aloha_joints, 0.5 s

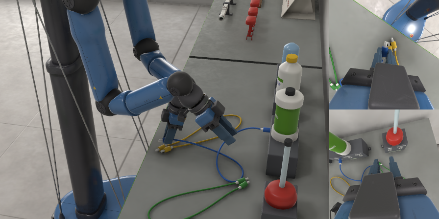R joints 20 5 121 13 -84 -16, 558 -338 1055, 68 -1 -73, -1 -100 0, 30. L joints -50 18 80 16 -103 -107, 318 -165 880, -26 -10 -96, -34 94 0, 16. Torso joints 759. Base. Camera 663 -1459 1909, -22 80 -56, 97 24 -3
[-0.879, 0.309, 1.394, 0.276, -1.790, -1.863, 0.18, 0.354, 0.082, 2.107, 0.234, -1.472, -0.278, 0.32, 0.759, 0.000, 0.000, 0.000]

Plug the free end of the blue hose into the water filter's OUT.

[-0.818, 0.159, 1.604, 0.290, -1.774, -1.591, 0.00, 0.355, 0.082, 2.106, 0.235, -1.472, -0.279, 0.32, 0.759, 0.000, 0.000, 0.000]
